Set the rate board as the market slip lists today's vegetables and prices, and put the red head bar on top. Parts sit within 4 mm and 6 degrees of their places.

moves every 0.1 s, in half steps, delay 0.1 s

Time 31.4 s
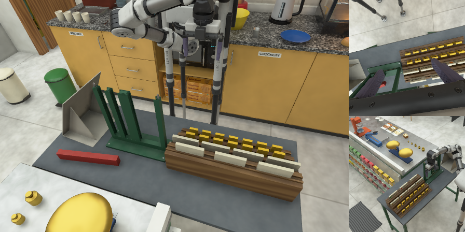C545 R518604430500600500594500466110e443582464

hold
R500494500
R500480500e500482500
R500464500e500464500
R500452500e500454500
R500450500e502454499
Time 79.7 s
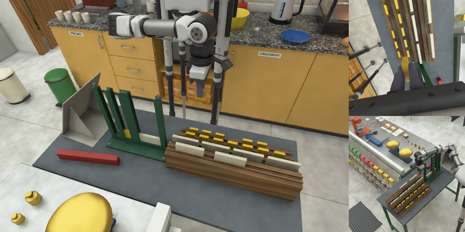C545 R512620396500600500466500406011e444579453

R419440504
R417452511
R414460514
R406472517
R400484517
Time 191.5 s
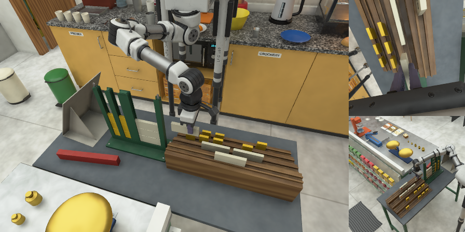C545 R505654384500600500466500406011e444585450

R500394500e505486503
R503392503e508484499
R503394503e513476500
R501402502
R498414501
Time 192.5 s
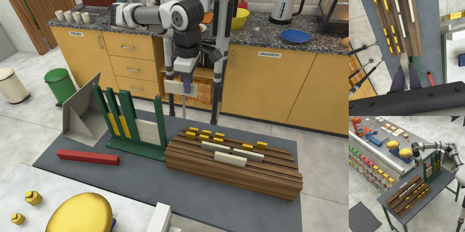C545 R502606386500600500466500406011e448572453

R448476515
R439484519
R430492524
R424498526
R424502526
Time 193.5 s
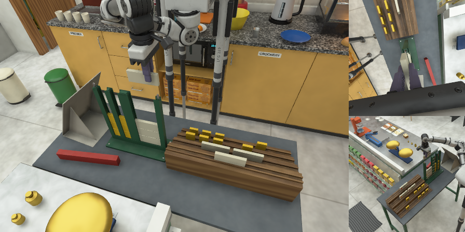C545 R471602396500600500466500406011e434574472

R483540506
R491542503
R498536501
R500524500
R499516498
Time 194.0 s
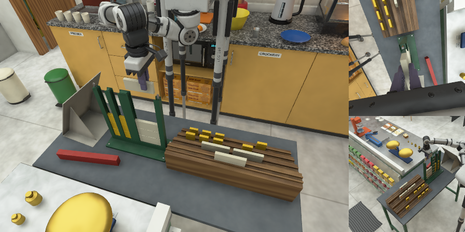C545 R467612397500600500466500406011e431578476

hold
R499502498
R500500500
hold
hold
R500504500
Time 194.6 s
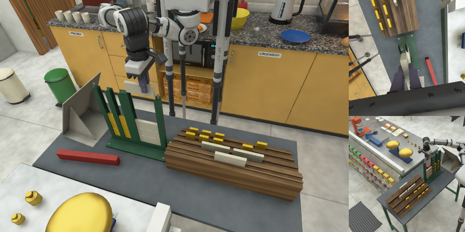C545 R467614397500600500466500406011e430579476

R503508501
R503512501
R502512499
R500512500
R500512500
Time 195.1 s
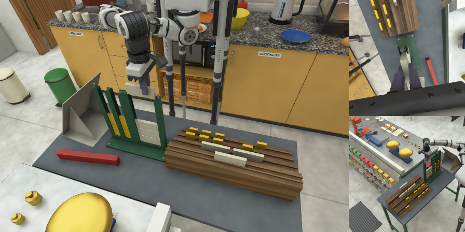C545 R467617397500600500466500406011e430580476

R500512500
R500512500
R500512500
R500512500
R500512500
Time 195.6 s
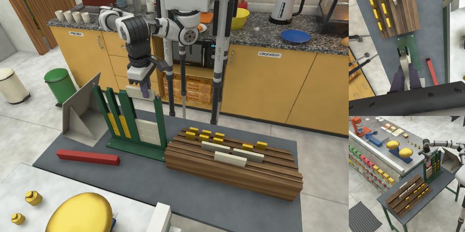C545 R467620397500600500466500406011e429582476

R500510500
R500510500
R501512502
R499512503
R498510501
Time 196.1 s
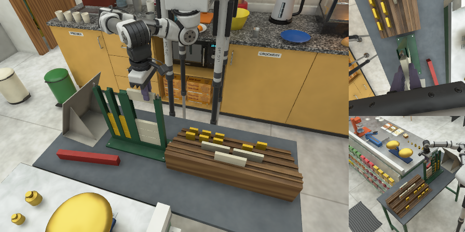C545 R468623397500600500466500406011e429583476

R500510500
R500512500
R500512500
R500512500
R500512500
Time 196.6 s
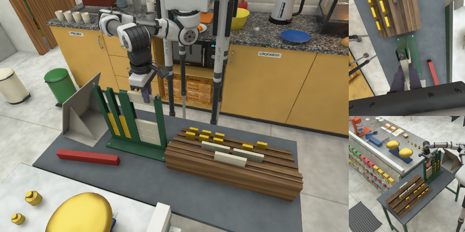C545 R467626397500600500466500406011e428584476

R498512501
R498510501
R500510500
R500512500
R500512500
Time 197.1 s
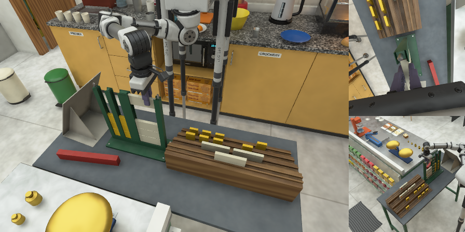C545 R467629397500600500466500406011e427586477

R500510500
R502510499
R502512499
R500512500
R500512500
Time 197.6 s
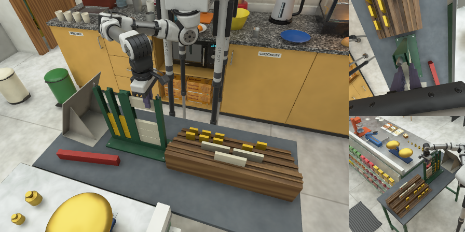C545 R467632397500600500466500406011e427587476

R500510500
R501508502
hold
R500500500
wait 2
R500500500500500500515
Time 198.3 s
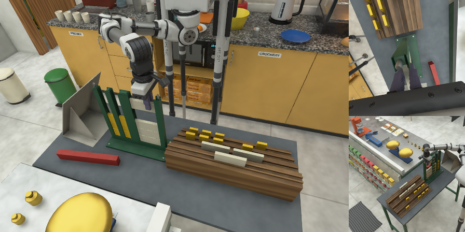C545 R467634397500600500466500406011e426588477

hold
hold
hold
hold
hold
R500496500
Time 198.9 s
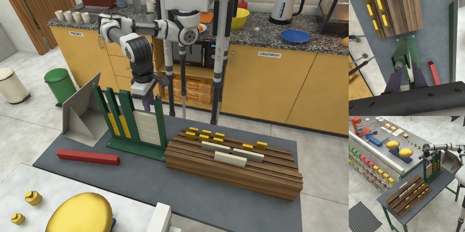C545 R467634397500600500466500406026e426588477

R500492500
R500480500
R500468500
R500454500
R498442501
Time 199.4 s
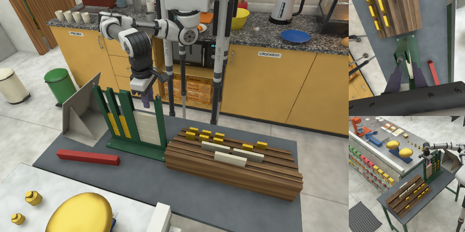C545 R467629397500600500466500406026e427586477

R498440501
R498448501
R500462500
R502474499
R502486499
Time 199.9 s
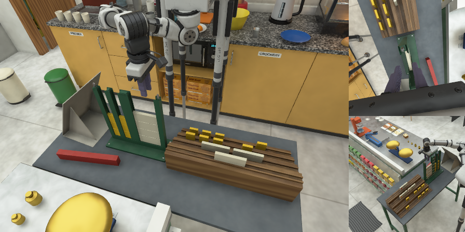C545 R467616397500600500466500406026e430580476

hold
hold
hold
R504498499
R509494497
R519490494
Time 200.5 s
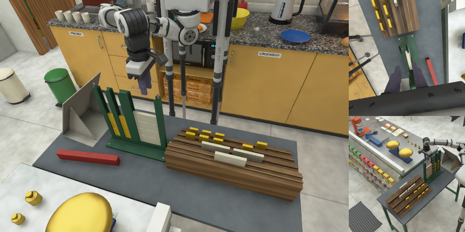C545 R468615397500600500466500406026e430579476

R529488492
R542486492
R554486497
R566490503
R573496509
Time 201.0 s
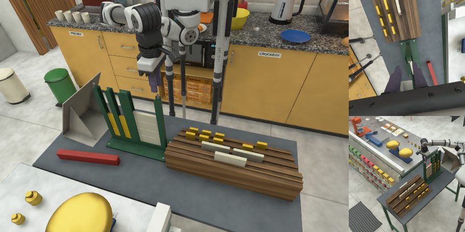C545 R478611396500600500466500406026e434576471

R573502511
R571506510
R564512508
R556518509
R544528506
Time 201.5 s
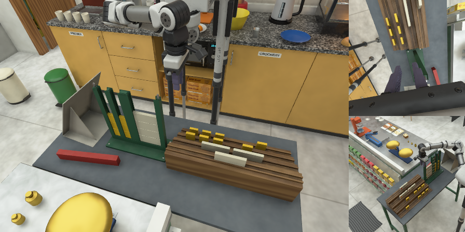C545 R497613398500600500466500406026e438573465

R535538505
R528548503e499522484
R523556505e492548475
R514572504e487556479
R507584502e485550488
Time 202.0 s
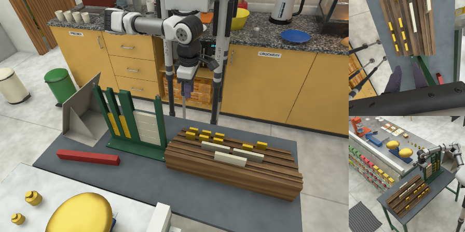C545 R505625400500600500466500406026e439579460

R502594499
R501600497
R501606497
R500608500
R501600502
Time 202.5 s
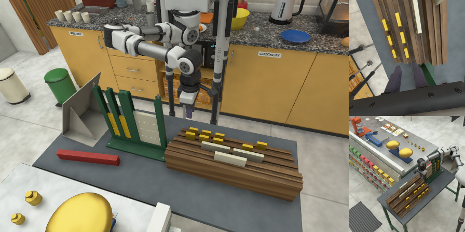C545 R506652399500600501466501406026e436591457

R500586500
R502574499
R500564500
R499550503
R498540501
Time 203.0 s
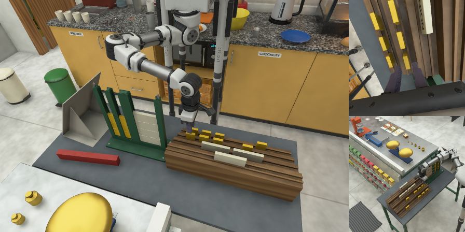C545 R506673399500600501466501406026e435602455

R500534500
R500532500
R499530498
R497528499
R500522500
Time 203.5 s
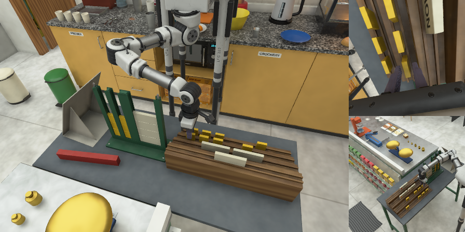C545 R505681399500600501466500406026e435607454

R501516502
R501508502
R500502500
hold
R500500500500500500474
hold
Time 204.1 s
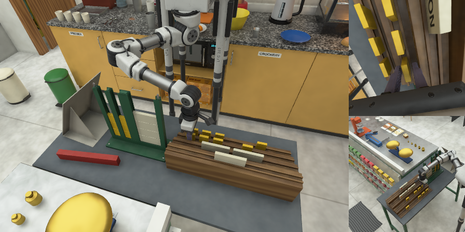C545 R505684399500600500466500406026e435608453

hold
hold
hold
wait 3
R500494500
R500488500
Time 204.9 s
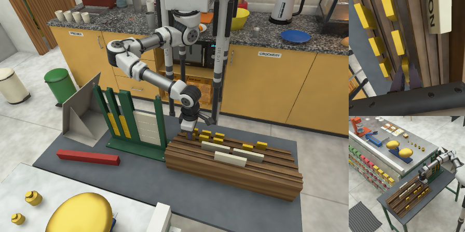C545 R505684400500600500466500406011e435608453

R500480500
R500472500
R500460500
R500448500
R500436500
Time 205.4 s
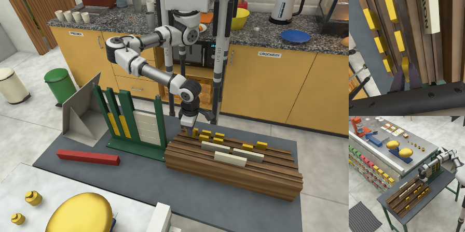C545 R505677400500600500466500406011e435605454

R502424499
R501410497
R501400497
R501394502e505456509
R499392504
